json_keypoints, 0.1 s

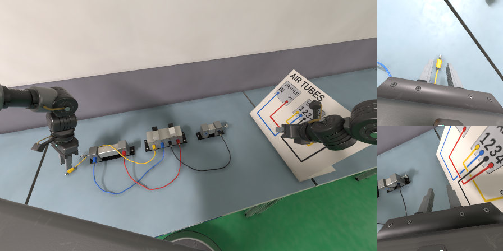R 592 -276 177, 64 17 -75, 26 -97 0, 32. L 326 582 59, -42 18 -89, 40 91 0, 32. Base. Head 12 50. Camera 126 16 669, 64 13 -76, 20 -98 0
{"right": {"points": [515.2, -296.3, 267.5, 584.9, -250.7, 177.3, 598.3, -301.3, 177.3]}, "left": {"points": [376.7, 559.5, 165.4, 336.5, 605.6, 58.9, 315.3, 557.7, 59.0]}, "base": [0.0, 0.0, 0.000], "head": [0.201, 0.864]}

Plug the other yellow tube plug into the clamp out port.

{"right": {"points": [515.5, -296.3, 267.1, 585.2, -250.7, 176.9, 598.6, -301.3, 176.8]}, "left": {"points": [375.8, 559.3, 157.6, 335.9, 604.3, 50.9, 316.0, 559.1, 50.7]}, "head": [0.200, 0.864]}
